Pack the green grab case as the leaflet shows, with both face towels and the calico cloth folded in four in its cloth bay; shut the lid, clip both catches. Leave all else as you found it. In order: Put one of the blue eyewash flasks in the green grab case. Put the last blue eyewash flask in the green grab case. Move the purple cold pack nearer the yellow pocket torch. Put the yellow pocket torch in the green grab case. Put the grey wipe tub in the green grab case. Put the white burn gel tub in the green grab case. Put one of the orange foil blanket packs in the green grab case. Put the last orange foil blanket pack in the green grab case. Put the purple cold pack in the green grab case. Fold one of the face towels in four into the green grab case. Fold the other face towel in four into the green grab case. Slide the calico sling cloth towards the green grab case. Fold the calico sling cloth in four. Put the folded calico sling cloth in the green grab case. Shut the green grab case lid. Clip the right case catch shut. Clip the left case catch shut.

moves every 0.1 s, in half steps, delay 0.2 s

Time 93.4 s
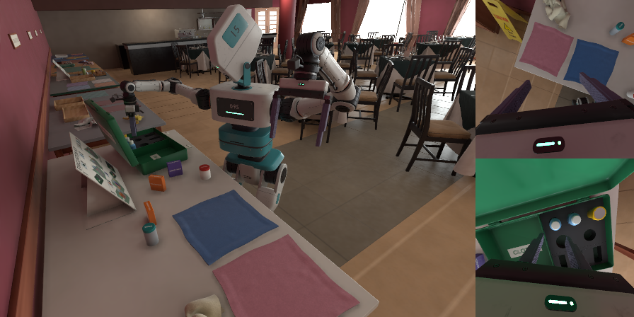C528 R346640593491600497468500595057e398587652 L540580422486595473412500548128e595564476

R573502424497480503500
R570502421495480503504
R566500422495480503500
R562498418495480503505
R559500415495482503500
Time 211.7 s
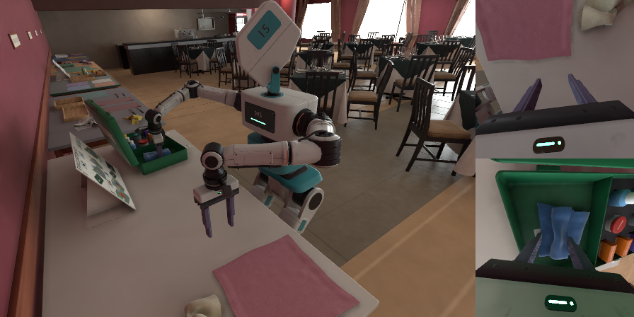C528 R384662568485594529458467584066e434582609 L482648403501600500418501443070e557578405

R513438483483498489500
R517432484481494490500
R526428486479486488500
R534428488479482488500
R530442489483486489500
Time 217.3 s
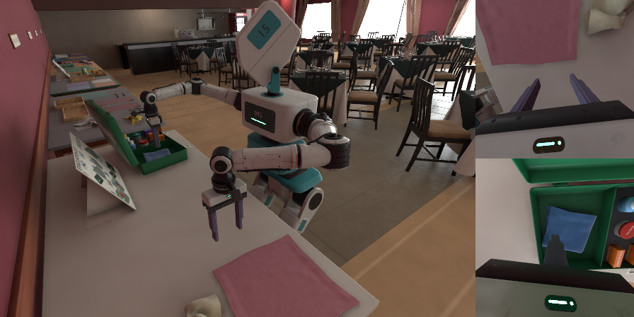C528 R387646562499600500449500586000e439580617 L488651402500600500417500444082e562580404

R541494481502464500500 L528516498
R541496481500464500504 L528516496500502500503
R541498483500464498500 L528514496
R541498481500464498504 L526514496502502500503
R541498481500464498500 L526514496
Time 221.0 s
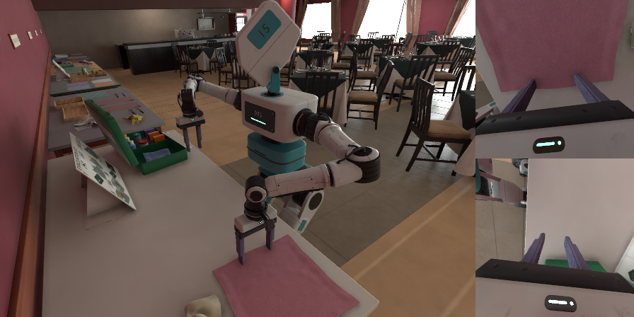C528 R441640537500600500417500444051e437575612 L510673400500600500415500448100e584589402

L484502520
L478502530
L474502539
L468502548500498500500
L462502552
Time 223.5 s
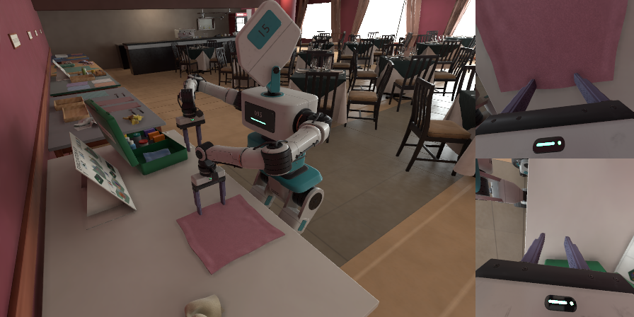C528 R441640537500600500417500444051e437575612 L466673463500600500417500444100e527592418

L471502543
L477502534
L481502525500500502500
L487502513
hold
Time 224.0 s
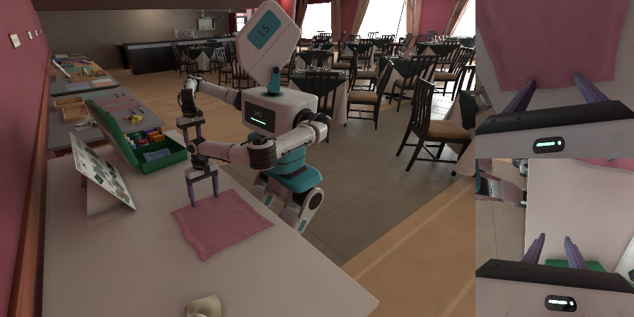C528 R441640537500600500417500444051e437575612 L458673474501600500418501443100e516593428

L498502500
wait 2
R515504486 L507480496
R530508471 L519458492500500500494
R548512456e484478448 L542452476
R556518448e483474434 L563460463500500500486
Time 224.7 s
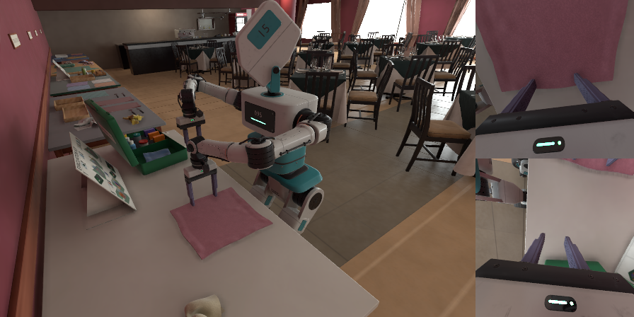C528 R442641536500600500417500444051e437574611 L458672476500600500418500443100e516592429

R559524444 L579478451
R557528442 L584494446500500500492
R552532441 L586502446
R550534442 L588502445500500498492
R552536441e498496410 L588502445
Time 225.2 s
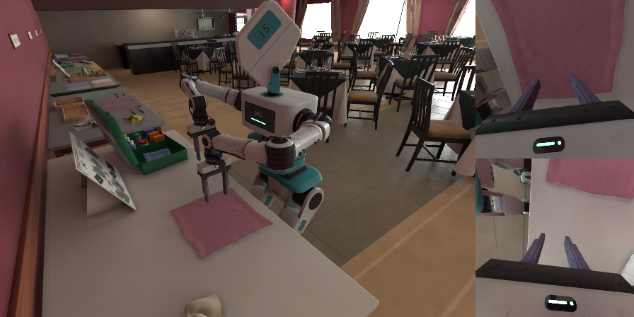C528 R457646522500600501417500444051e432569592 L475663465499600500418499443078e531587415

R552536441 L586502444500498498492
R550534442 L586502444
R550534442 L586504446502500498492e608498478
R550536442 L589504447
R551536443 L585502448500500498496
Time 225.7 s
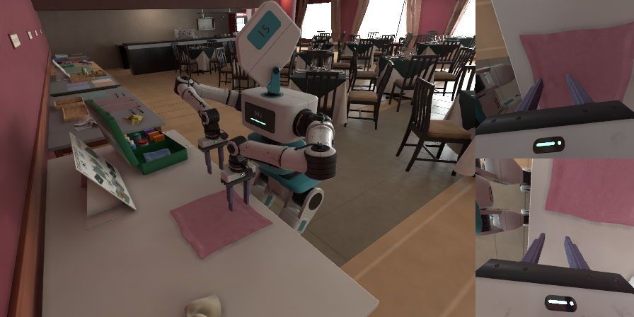C528 R471656505500600501417500444051e431569566 L499664450499600500418499443062e558588404

R539528454 L566502458
R526516468 L545500471
R513508485 L522500487
hold
L500500500
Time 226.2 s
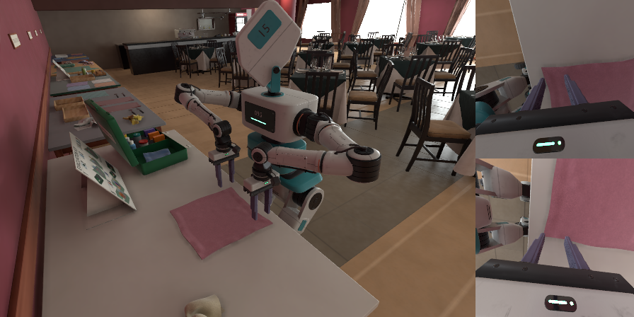C528 R482664492500600501417501444051e436574546 L518664438499600501418499443050e585589402

hold
R500502500 L500502500
R500516498 L500516498
R502530498e504510489 L498530498
R504536499 L498536498
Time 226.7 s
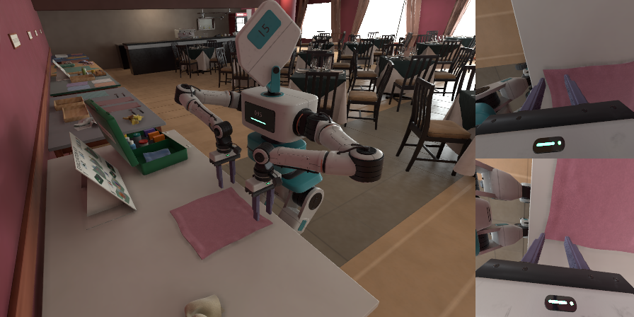C528 R483664492500600500417500444051e436574546 L519664438500600500418500443050e585589402

R502534498 L498534498
R502522500 L498520498
R500508500
hold
hold
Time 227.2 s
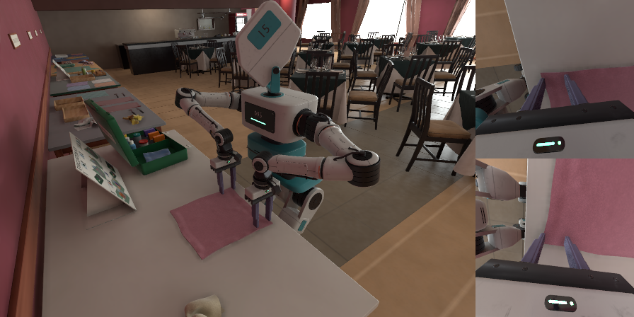C528 R483672491500600500417500444051e436578543 L518672437500600500418500443050e584592402

L500502500
R500502500
hold
R500504500 L500502500
R502502500500500500497
R502502500 L500502500
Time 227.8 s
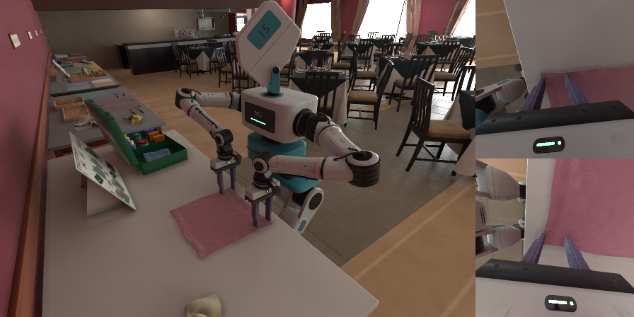C528 R483673491500600500417500444051e436578543 L518673437500600500418500443050e584592402

R500502500500500500492 L500502500500500500493
R500504500 L500502500
L500502500
R500504500 L500504500500500500504
hold
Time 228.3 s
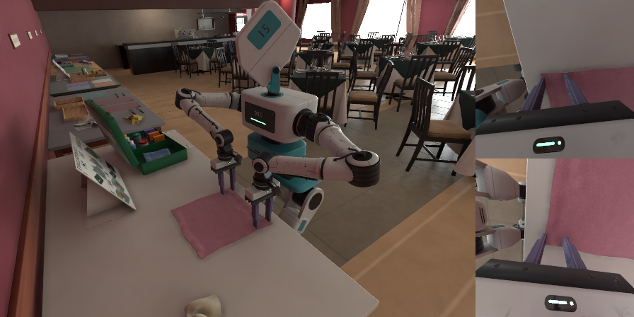C528 R483673491500600500417500444043e436578543 L518673437500600500418500443050e584593402

hold
R500506500500500500494 L500502500500500500493
hold
L500504500
L500504500500500500504
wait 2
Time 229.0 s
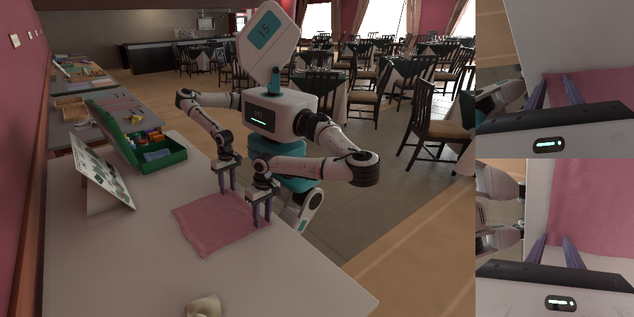C528 R483673491500600500417500444040e436578543 L518673437499600500418500443037e584593402

R498504502502500500494 L500502500500500500493
hold
R500506502 L500504500
L500504500500500498504
hold
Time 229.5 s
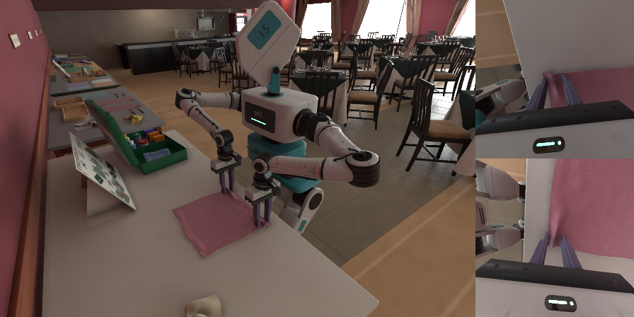C528 R483673491500600500417500444032e436578543 L518673437499600500418499443038e584593402

hold
R500504502500500500494 L500502500502500500495
hold
L500504500500500500494
hold
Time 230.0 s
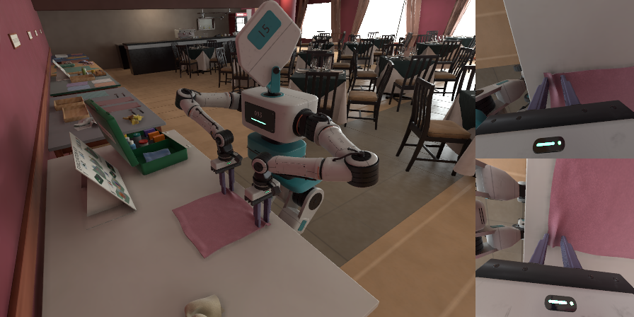C528 R483673491500600500417500444032e436578543 L518673437500600500418500443032e583593402

hold
L502502500
R498506500502500500494 L502502500500500500493
L500504500
R500504502
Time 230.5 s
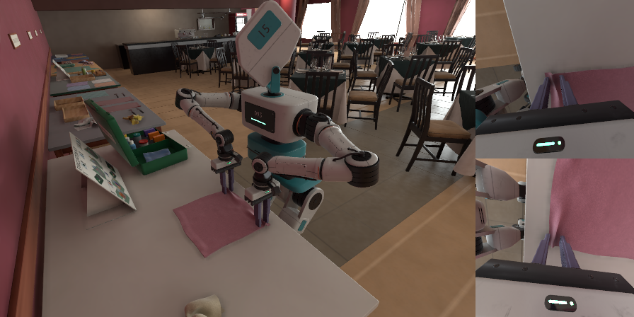C528 R483673491500600500417500444026e436578543 L518673437500600500418500443026e584593402

hold
R500504500500500500493 L500504500500500500494
hold
hold
hold
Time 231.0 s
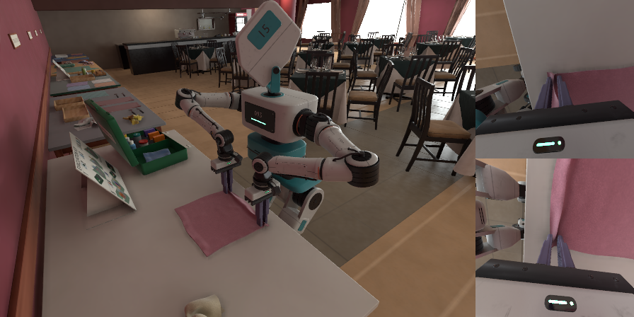C528 R483673491500600500417500444014e436578543 L518673437500600500418499443014e584593402

R500506502500500500493 L500504500502500500493
R500504502500500500493 L500504500502500500493
R498504500
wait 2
L500502498500500500490
R498506500
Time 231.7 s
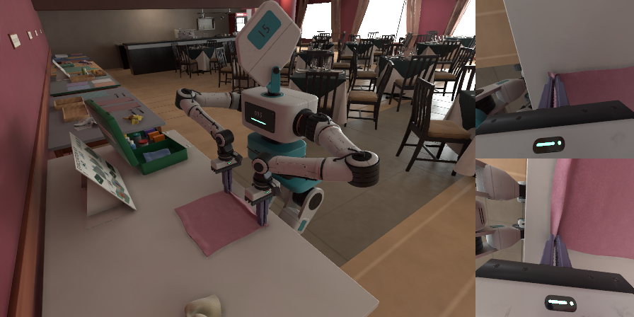C528 R483673491500600500418500443006e436578543 L518673437500600500418500443006e584593402

L500504498
hold
R498504500
hold
hold
hold
R498506500
hold
hold
R498504500
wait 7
R498506500
hold
R498504500
hold
hold
hold
hold
hold
R498506500
hold
R498504500
hold
hold
hold
hold
hold
R498506500
hold
R498504500
hold
hold
hold
hold
hold
R498506500
hold
hold
R498504500
hold
hold
hold
hold
R488492494 L490490494
R479478488 L480476486
R469462480 L471462480
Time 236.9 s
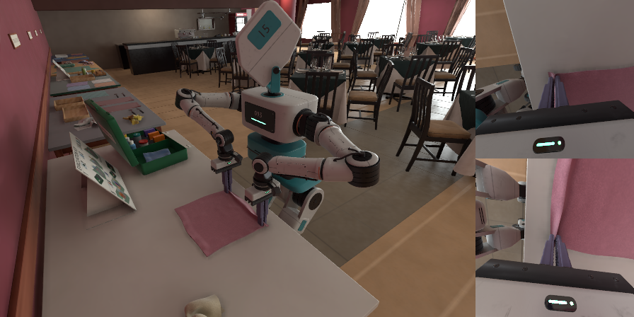C528 R483673491500600500418500443006e436579543 L518673437500600501418500443005e584593402

R464452477 L464450475498502498500
R461446474 L459446472
R459448474502500500500 L459448472
R457452473502500498500 L459452472
R455456471502500498500e503486503 L455456471502500498500
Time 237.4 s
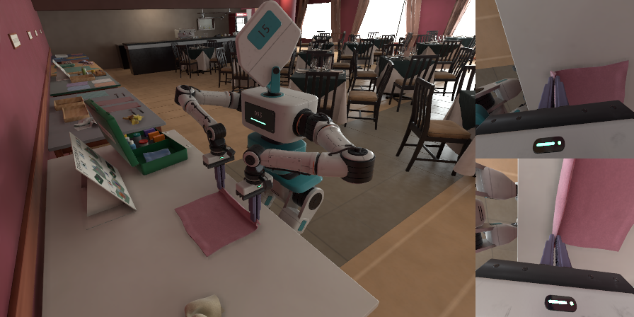C528 R475663486500600500417500443006e435575546 L510662432500600500418500443005e578589402

R450464470503500497500e503490497 L450464468503500495500
R447472467503500495500e504500491 L447472465503500495500
R447488465505500493500e505510485 L447488463503500495500
R445504465505500493500 L447504463505500493500
R445520465505500493500 L447520463504500491500
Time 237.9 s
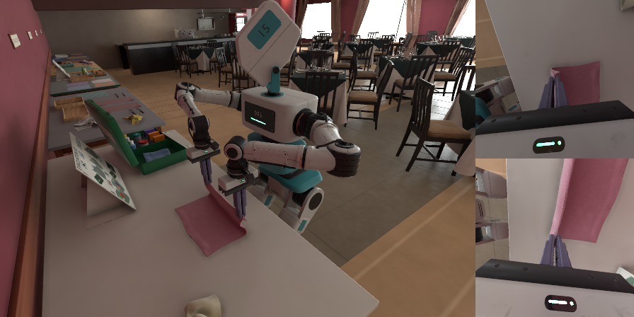C528 R462651478503600502418504444005e436572547 L497651424503600502418504443005e567585402

R449530466505500493500 L447530467504500491500
R455540471505500495500 L454540469503500493500
R459548472503500495500 L459548472503500495500e448516516
R462556476503500495500 L464556475503500495500
R467556479503500497500 L466556477
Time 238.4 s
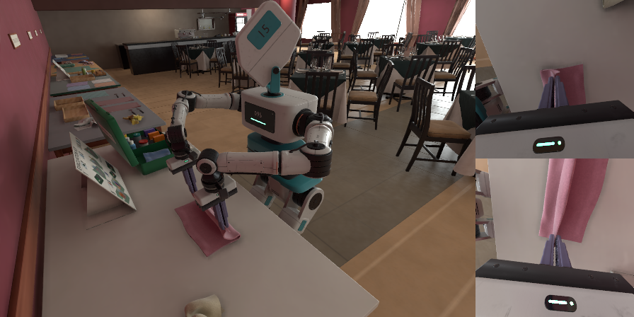C528 R448657469511599507418514444005e438581538 L483657414511599507418513444005e550587406

R474546483 L475546481500500498500
R483530489500500500500 L485530487502500498500
R491516496 L491514496
L498506498
hold
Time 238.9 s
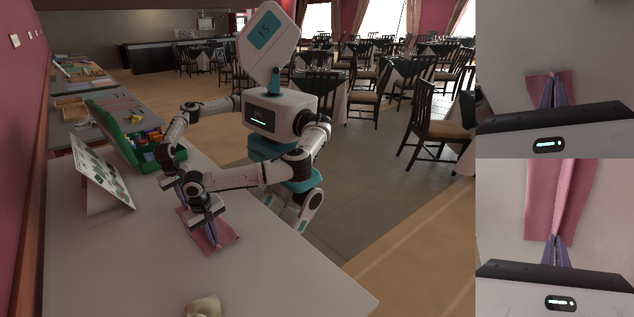C528 R440669464515598510419518444005e443591530 L475669409515598509419517444005e539593410

hold
R498500498500500500496 L500500500
R498500498500500500507 L498500498500500500510
R498500498 L497500497500500500507
R495500497500500500514 L497500497500500500515
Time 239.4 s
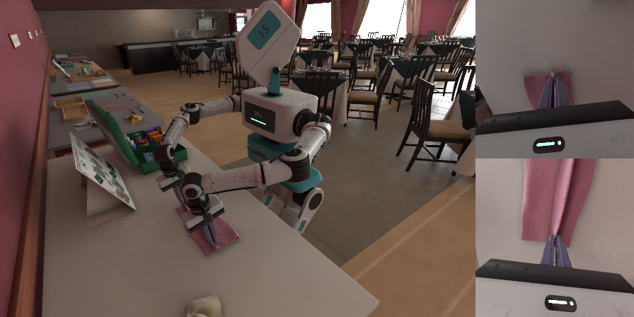C528 R439670463515598510419518444005e443592530 L475670409515598509419517444005e539593410

R495500497 L498498498
R496500499500500500523 L496498499500500500520
R498498498 L496498499
R497496497500500500510 L495498497500502500526
R497490497 L495492497
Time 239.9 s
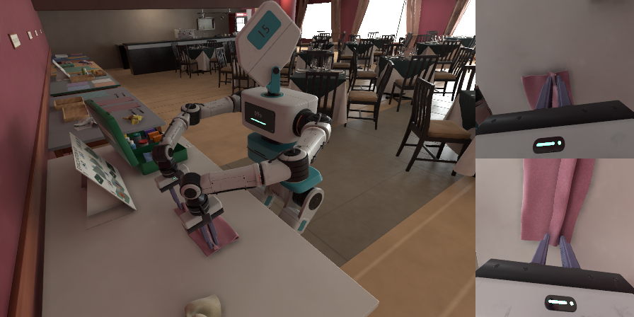C528 R439670463515598510419518444027e443592529 L474670408514599509419517444012e538593411

R495484497500500500513 L495484497500500500513
R495472495e505480497 L495472497
R497464495500500500514 L495462497500500500514
R495458497 L495458497
R495460497500500500506 L495460497500500500506
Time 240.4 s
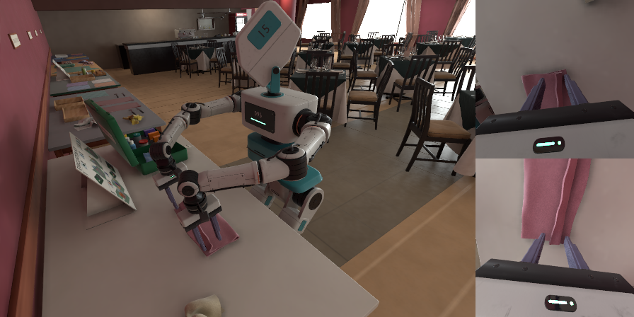C528 R437666462515598510419518444050e444590528 L473666407515598509419517445051e537592411

R495468497 L495468497
R498478498 L498478498
L500490498
R500498500
R500500500
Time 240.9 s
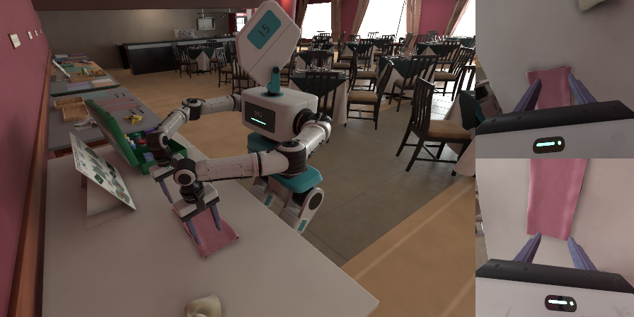C528 R436657461515598509419518444070e445586527 L471657407514599509419517445071e536588412

hold
hold
R502502500500508502500 L503494495
R504502501500516502500 L508488488498500500500
R504502501501526504500 L511482483
R506502501501532504497 L514478480498500502500
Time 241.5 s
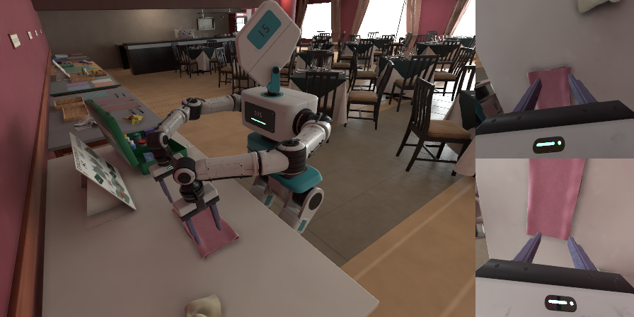C528 R437657461515598509417517448070e445585528 L472655406514599509419517445071e536587412

R508502500501534504500 L514474478497500505500
R508502500501534504500e494488508 L515474476
R508502500501534504500 L514474478498500502500
R508504500501534504500 L514476478498498502500
R506504501501534504500 L516476478498500502500
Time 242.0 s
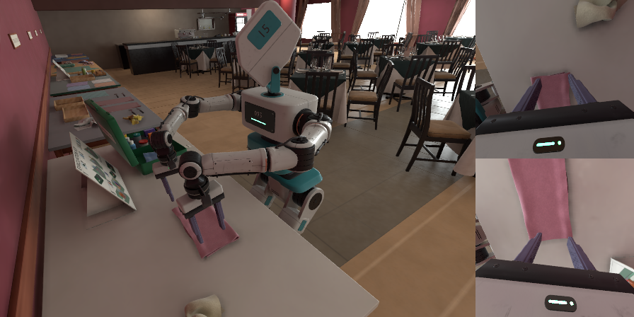C528 R439657461513599506404514475067e443584531 L475649400512599507418514444071e541584410

R506502501501534504500 L515476476498500502500
R506502501501534504500 L514476478498500502500
R508504500501534504497 L514474478497500503500
R509504502501534504500e497486507 L516474478
R509502502501534504500 L516476478498500502500
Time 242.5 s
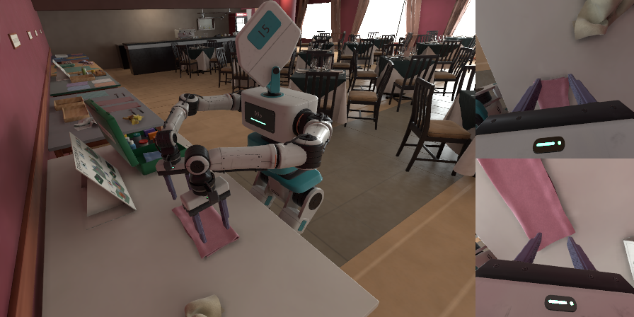C528 R441658461510599503401510508067e441582534 L479642394509599506418511444071e546582408

R506502501501534504500 L515476476498500502500
R506504501501534504500 L516476478498500502500
R506504501501534504500 L514474478498500502500
R506504501501534504500 L514476478497500503500
R508506500501534504500 L514476478
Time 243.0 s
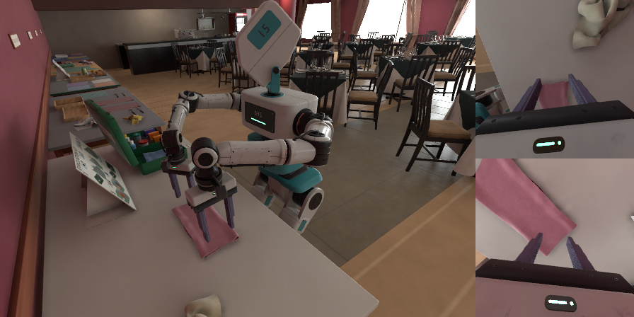C528 R443659462507600501408506540064e441579535 L484635388506600504418507444071e550579407

R509506502501534504497e502488502 L516474478498500502500
R507506503501534504500e504486499 L515474476499500504500
R509508502501534504500 L515476476
R508512500501532504500 L514476478497500503500
R508518500501532504500 L514476478
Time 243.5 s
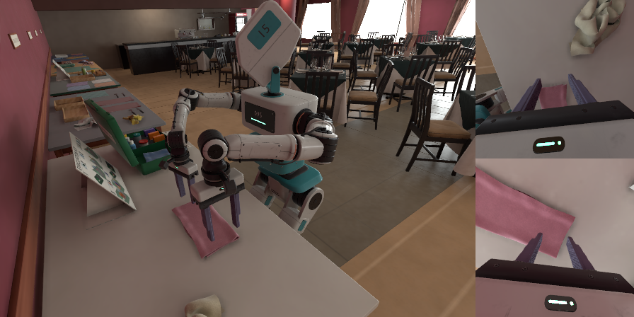C528 R445661462503600500426502567062e441577535 L488628381503600502418504443071e554576406

R509530502500524502500 L514474478498500502500
R507542503500516502500 L514476478498498502500
R504540501 L511482483
R504528499 L508488488498500502500
R502512500 L505494493
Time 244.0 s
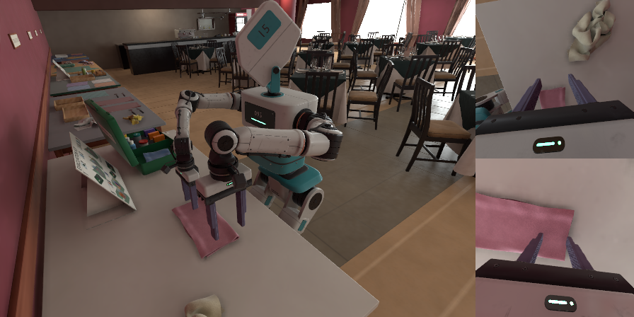C528 R447669463500600501443499582061e441578534 L491622376501600500418501443071e556574406

L502498498
R500500500
hold
hold
R500504500
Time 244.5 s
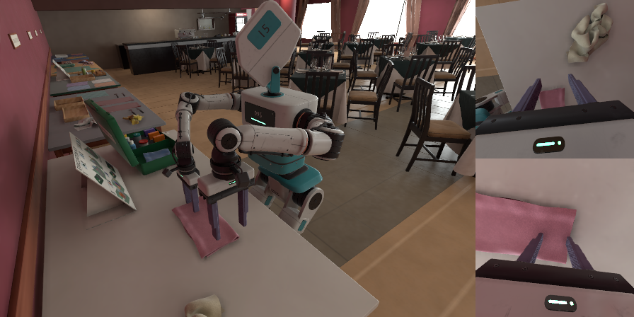C528 R447671462500600500443500582061e441580533 L492620374500600500418500443071e557573406

R500508500
R500508500
R500508500500500500497
R500508500
R500508500500500500490
R500508500500500500490
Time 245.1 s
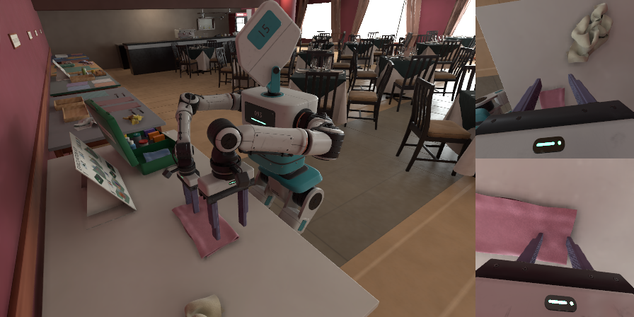C528 R447672462500600500443500582061e441581533 L492620375500600500418500443071e557573406

hold
hold
R500508502500500500494
hold
R500508502502500500492
hold
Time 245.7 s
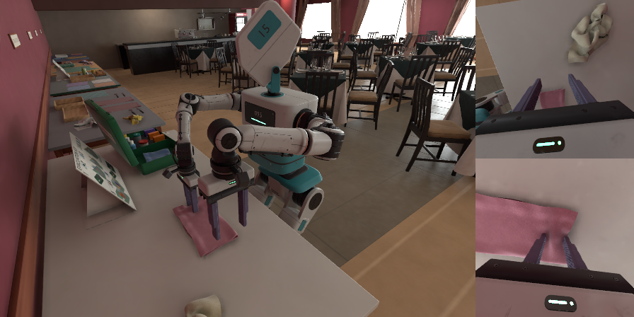C528 R447673462500600500443500582046e441582533 L492620375500600500418500443071e557573406

R500508502500500500493
hold
R500508502502500500493
hold
R500508502500500500492
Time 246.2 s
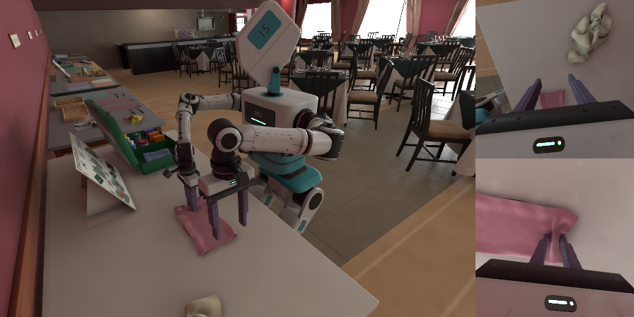C528 R447673462500600500443500582031e441581533 L492620375500600500418500443071e557573406

hold
R498506502502500500491
R498506502502500500491
R500508502502500500494
R498508502500500500494
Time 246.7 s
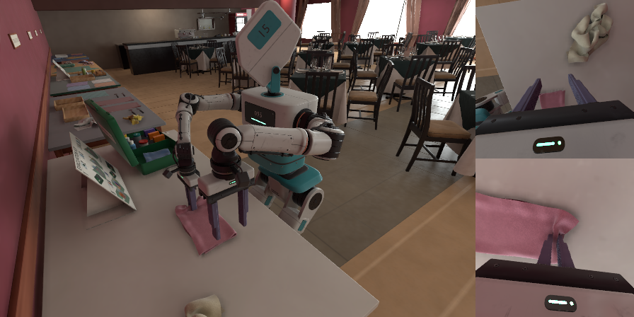C528 R447673462500600500443500582013e441582533 L492620375500600500418500443071e557573406

R498506502500500500494
R498506502502500500494
R498506502502500500495
hold
hold
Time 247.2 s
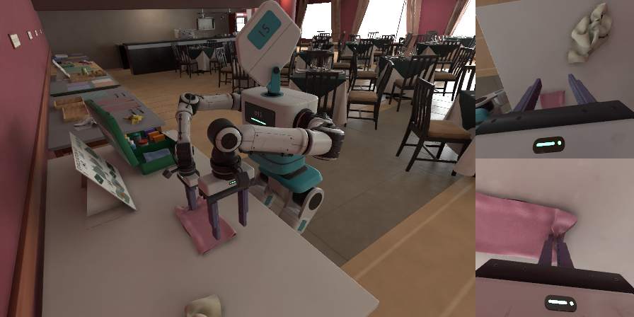C528 R447673462500600500443500582011e441582533 L492620375500600500418500443071e557573406

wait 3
R499486504
R499464504
R499436504
R499418504
R499412504e504452518
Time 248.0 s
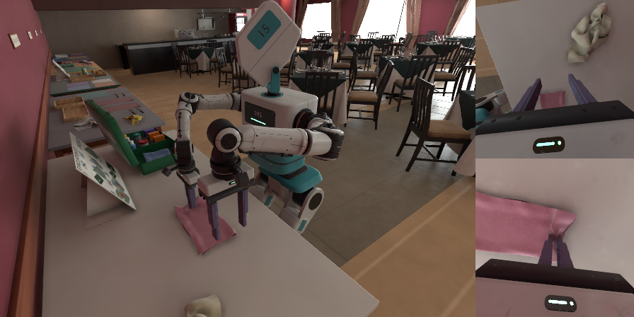C528 R447669463500600500443500582010e441580534 L492621374500600500418500443071e557573406

R499412506e507452513
R498412509e506456517
R494414512e506460517
R491416516e505462521
R489416523e504462526
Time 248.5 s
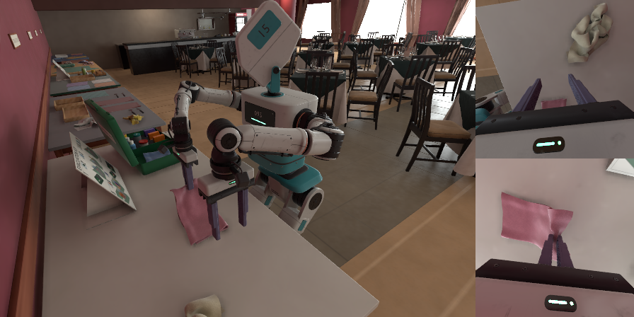C528 R447645464500600500443500582010e442568539 L492620374500600500418500443071e557573406

R484418530e501464531
R481422535e500468535
R479426542e499470539 L500500500
R476430546e499472541
R474432547e499474539
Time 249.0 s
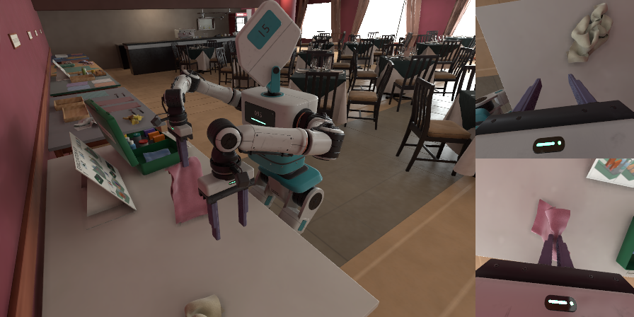C528 R443623471500600500443500582010e442558546 L492620375500600500418500443071e557573406

R474432547e501476539
R474434549
R471438552
R468444556
R467452561
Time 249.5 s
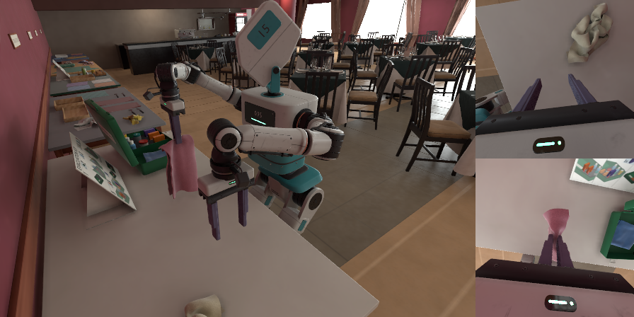C528 R436604484500600500443500582010e442551558 L492620374500600500418500443071e557573406

R463462564500498500500
R461470564e497494550
R460480566e497496550
R460488566502498502500e497502550
R458496567e501498551
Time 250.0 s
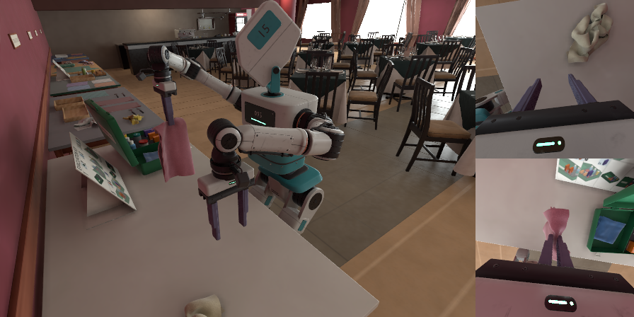C528 R427591501501600500442501582010e441549571 L492620375500600500418500443071e557573406

R458498567500498500500e504498552
R458498567500498500500e499506549
R458500567500498500500e502506547
R458500567502496500500e508500543
R460500568e505504540
